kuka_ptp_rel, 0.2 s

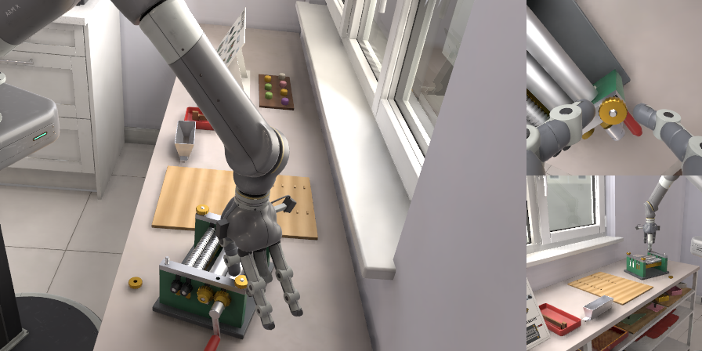R joints -16 45 -12 90 -3 53 15, 664 84 147, 0 0 -100, 87 -49 1, 37, tips 0 -31 176, 30 125 157, 0 29 178, -30 125 157. Torso joints 779. Base. Camera 961 -597 858, -32 78 -54, 89 44 10

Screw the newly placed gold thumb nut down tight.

GRIP(35.8)
SET_thumb({thumb_x 0.0, thumb_y 2.1, thumb_z 0.0})
SET_middle({middle_x 0.0, middle_y -1.9, middle_z 0.0})
